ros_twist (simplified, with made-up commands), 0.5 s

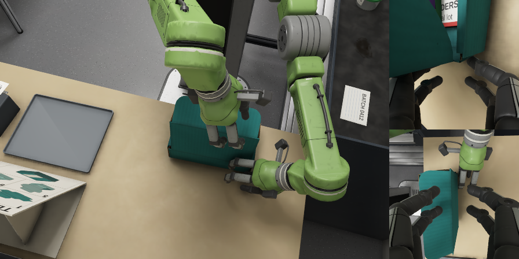R 558 177 257, -10 32 -94, 99 6 -9, 40, tips 18 -28 147, 18 28 147, -18 28 147, -18 -28 147. L 579 222 45, -12 -59 -80, -5 81 -59, 36, tips 19 26 146, 18 -26 146, -18 -27 147, -18 26 147. Base. Camera 886 173 841, -45 -11 -88, -27 96 2

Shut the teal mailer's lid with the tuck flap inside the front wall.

right_twist: {linear: {x: -0.061, y: -0.006, z: -0.085}, angular: {x: 0.00, y: 0.05, z: 0.00}}
right_gripper: {position: 0.040}
right_thumb: {thumb_x: 0.000, thumb_y: 0.000, thumb_z: 0.000}
right_index: {index_x: 0.000, index_y: 0.000, index_z: 0.000}
right_middle: {middle_x: 0.000, middle_y: 0.000, middle_z: 0.000}
right_ring: {ring_x: 0.000, ring_y: 0.000, ring_z: 0.000}
left_twist: {linear: {x: 0.000, y: 0.000, z: 0.000}, angular: {x: 0.00, y: 0.00, z: 0.00}}
left_gripper: {position: 0.036}
left_thumb: {thumb_x: 0.000, thumb_y: 0.000, thumb_z: 0.000}
left_index: {index_x: 0.000, index_y: 0.000, index_z: 0.000}
left_middle: {middle_x: 0.000, middle_y: 0.000, middle_z: 0.000}
left_ring: {ring_x: 0.000, ring_y: 0.000, ring_z: 0.000}
cmd_vel: {linear: {x: 0.000, y: 0.000}, angular: {z: 0.000}}
